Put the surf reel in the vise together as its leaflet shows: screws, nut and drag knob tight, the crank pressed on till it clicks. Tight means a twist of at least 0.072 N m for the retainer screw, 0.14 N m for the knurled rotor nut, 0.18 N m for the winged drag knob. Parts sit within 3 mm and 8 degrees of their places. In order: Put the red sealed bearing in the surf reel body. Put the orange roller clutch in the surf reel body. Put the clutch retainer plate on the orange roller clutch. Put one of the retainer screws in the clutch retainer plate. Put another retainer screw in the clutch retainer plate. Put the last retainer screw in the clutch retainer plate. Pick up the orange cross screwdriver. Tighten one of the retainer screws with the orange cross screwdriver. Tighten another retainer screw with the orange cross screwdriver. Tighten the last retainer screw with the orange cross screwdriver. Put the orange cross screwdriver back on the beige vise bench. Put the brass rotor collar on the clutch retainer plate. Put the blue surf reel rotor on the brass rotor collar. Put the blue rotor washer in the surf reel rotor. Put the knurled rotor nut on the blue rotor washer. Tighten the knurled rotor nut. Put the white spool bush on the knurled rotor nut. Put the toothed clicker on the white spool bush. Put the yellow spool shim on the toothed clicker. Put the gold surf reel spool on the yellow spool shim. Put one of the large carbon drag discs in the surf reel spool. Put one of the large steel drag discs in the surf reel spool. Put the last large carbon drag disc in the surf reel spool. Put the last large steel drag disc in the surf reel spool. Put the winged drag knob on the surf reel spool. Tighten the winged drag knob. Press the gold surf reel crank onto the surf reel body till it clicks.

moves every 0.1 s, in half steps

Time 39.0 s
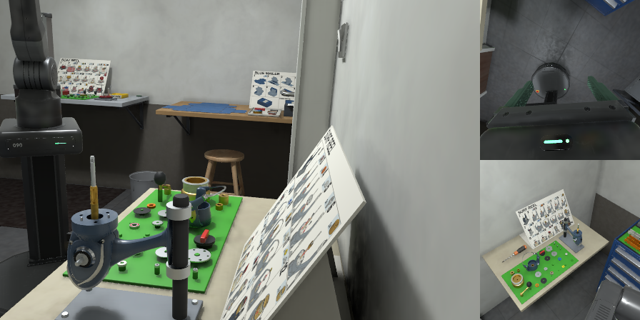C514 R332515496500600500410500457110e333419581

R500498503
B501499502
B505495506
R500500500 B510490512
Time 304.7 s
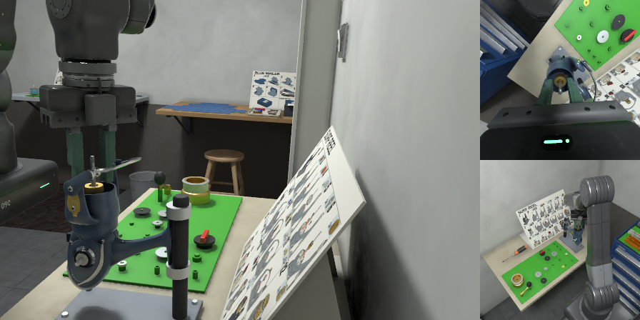C514 R452546385500600500575500566029e403429438

R499512502
R499512502500500500490
hold
hold
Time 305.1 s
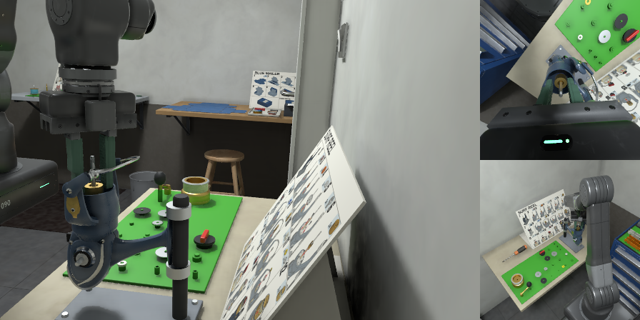C514 R452547385500600500575500566028e404430438

hold
hold
hold
R496504505501508498493
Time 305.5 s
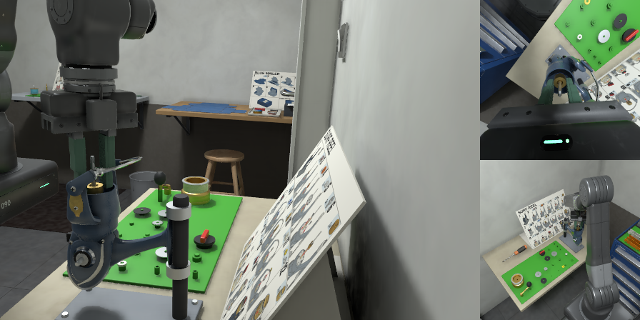C514 R452547385500600500576500565025e404430438

R496506505500546500500
R496506505502588501500
R496506505502608501500
R497506503502612501500
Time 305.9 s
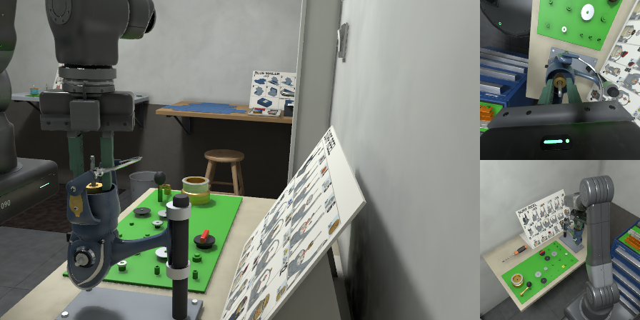C514 R452547385500600500598500518025e404429438

R497508503500612500500
R499508504500610500500
R499508504500610500500
R500506506501612498500
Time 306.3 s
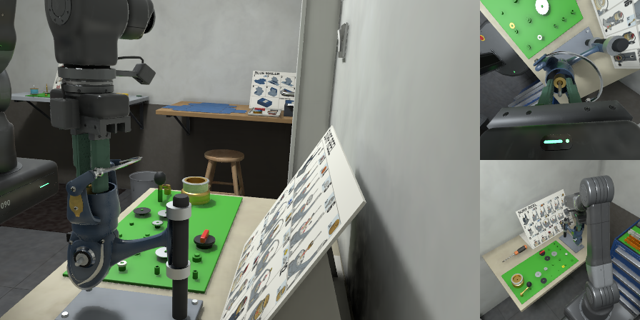C514 R452547385500600499574499432025e404429438

R500506506501612498500
R500506506502612501500
R502506504502612501500
R502506504501612498500
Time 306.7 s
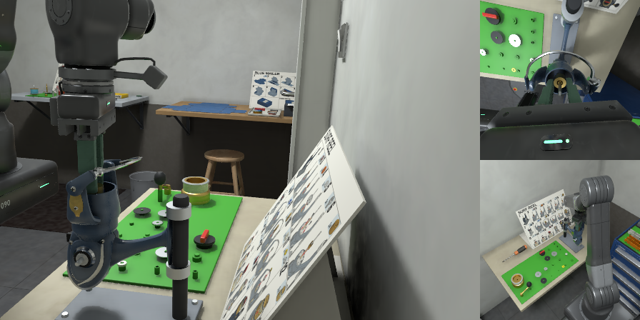C514 R452548385500600499500499400025e404430438

R503506503501612498500
R502506501500612500500
R502506501500612500500
R502506501498612499500
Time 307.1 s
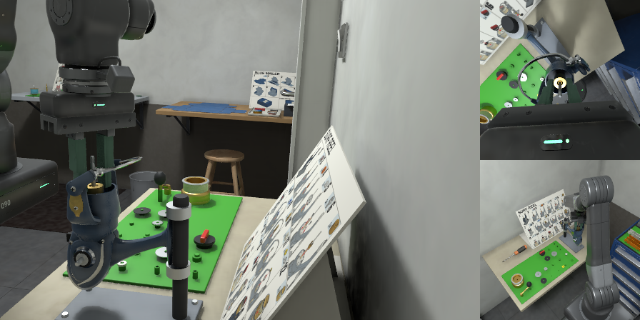C514 R452548385499600500433499425025e404430438

R501504498498612499500
R501504498500612500500
R500504500500612500500
R498504499498610499500
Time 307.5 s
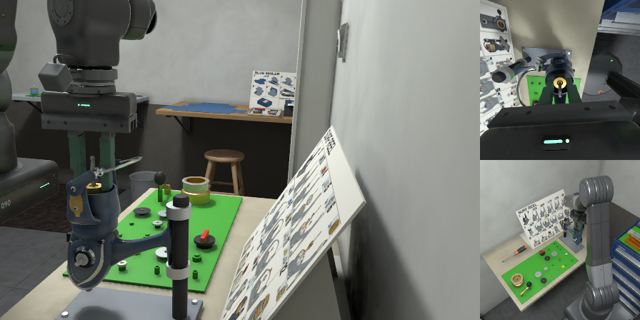C514 R452548385499600500400499509025e405430438

R498504499498610499500
R497504500500612500500
R496504499500612500500
R494504500500612500504
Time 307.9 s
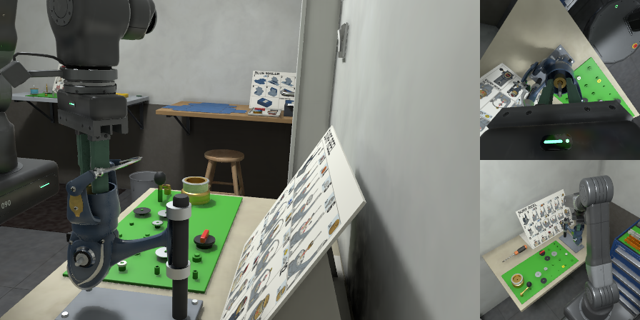C514 R452548385500600500439499579025e404430438

R494504500500612500500
R494504500499612502500
R494504500499612502500
R496504502500604500500
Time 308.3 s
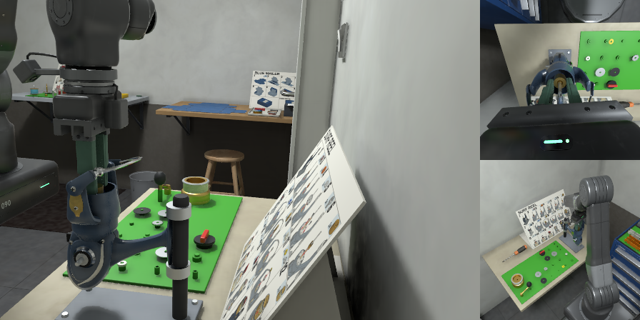C514 R452548385500600500516500599025e404430438

R496504502500566500500
hold
R496504502500506503500
hold
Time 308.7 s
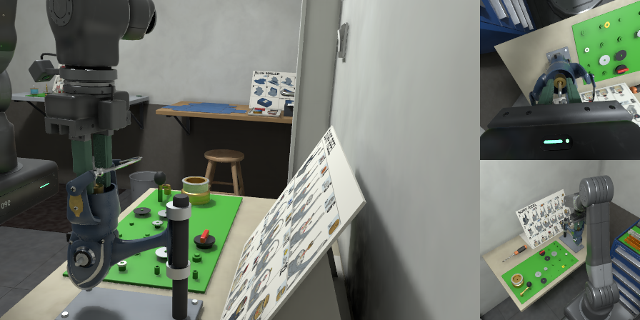C514 R452548385500600500536500593025e404430438

hold
R499498502500500500500
hold
hold
hold
R499498502500500500515
R499498502500500500504
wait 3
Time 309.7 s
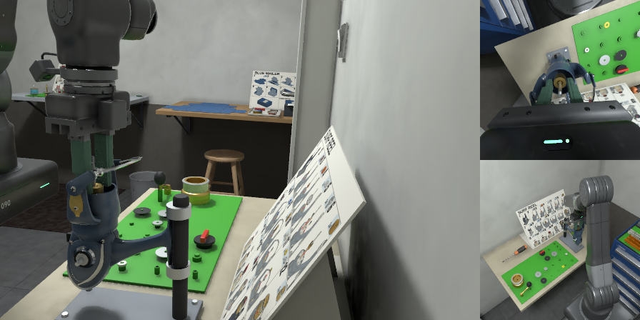C514 R452548385500600500535500593029e405430438

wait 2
R497494503
R496486505
R496484505500490500500
R497490503500478500500
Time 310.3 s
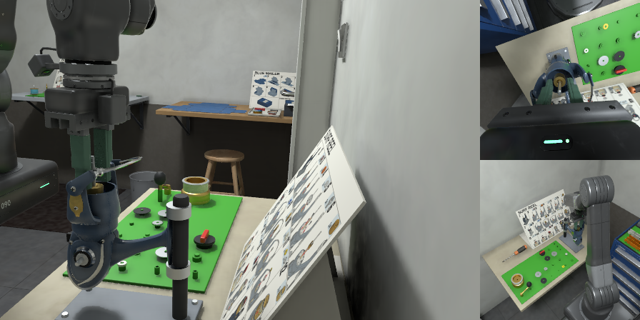C514 R452546385500600501533500595029e404429439

R500496500500446500500
R500498500500410500500
R499498502500390500500
R497498500500386500500
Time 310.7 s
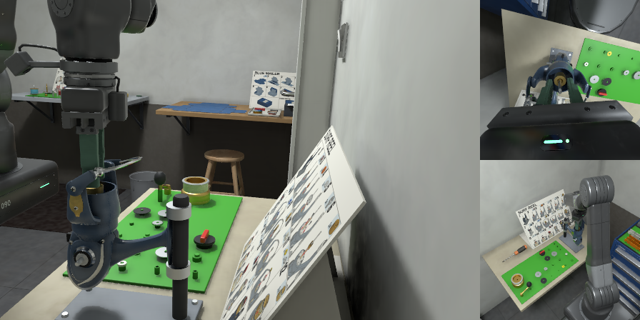C514 R452545385499600500475499597029e404429439

R497498500500386500500
R499500502501386498500
R499500504501386498500
R497498503500386500500
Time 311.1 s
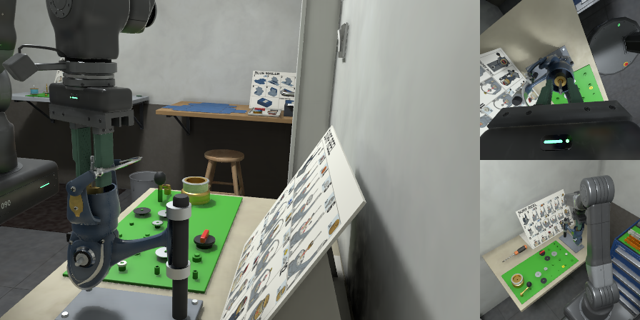C514 R452546385500600500410500544029e403429438

R499498502500386500500
R499498502500388500500
R499500502500388500500
R499498502500386500500
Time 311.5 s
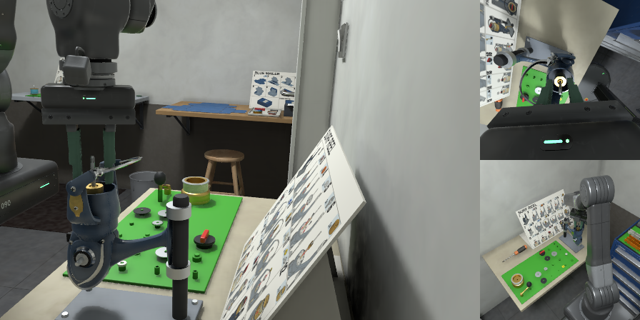C514 R452545385500600500408500461029e403429438

R497498503500386500500
R497498503500386500500
R497498503500386500500
R500498500500386500500
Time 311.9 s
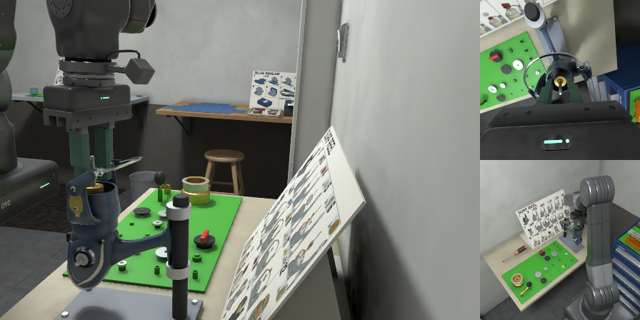C514 R452545385500600500459500409029e403429439

R499498502500386500500
R499498502500386500500
R497498503500386500500
R499498502500388500500
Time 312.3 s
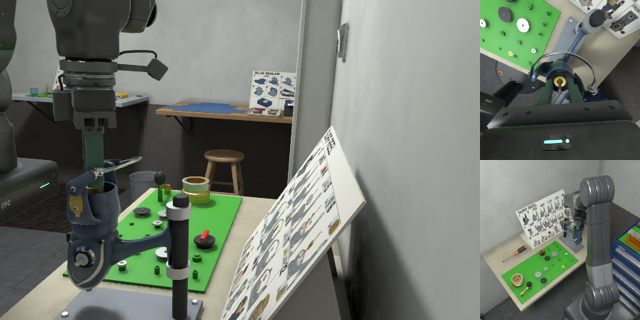C514 R452545385500600500552500415029e403429439

R499498502501388498500
R497498503501386498500
R497498503498386499500
R499498502498386499500
